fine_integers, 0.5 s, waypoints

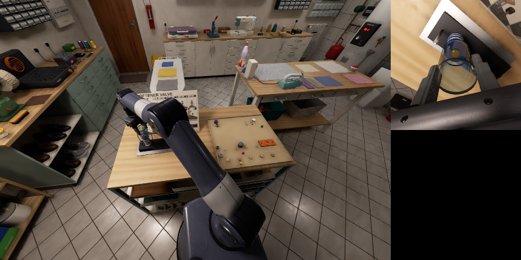R 562 378 181, -1 0 -100, 82 -58 -1, 48. Base. Head -8 49. Camera 19 144 754, 65 -10 -75, -15 -99 0
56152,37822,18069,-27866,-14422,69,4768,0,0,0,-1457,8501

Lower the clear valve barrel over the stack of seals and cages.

56140,37883,17023,-27867,-14421,80,3778,3,-2,0,-1481,8496
